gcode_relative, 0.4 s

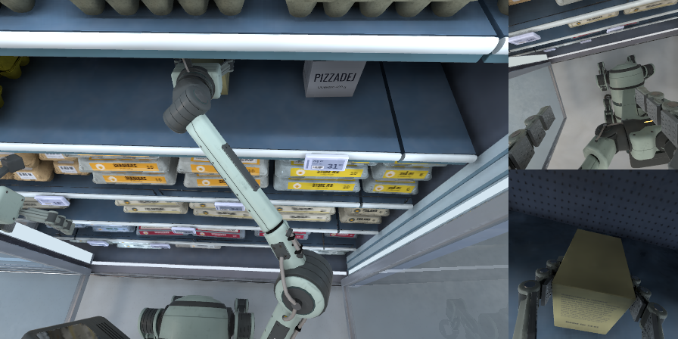R 722 -113 1258, 94 3 -34, 3 -100 0, 78. L 356 215 1118, 0 0 -100, 0 -100 0, 116. Camera 202 -246 1687, 48 4 -88, 4 -100 -2

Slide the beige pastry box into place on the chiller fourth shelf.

T1 G91 G1 X0.2 Y0.7 Z14.3 A0.0 B0.0 C0.0 S69.9
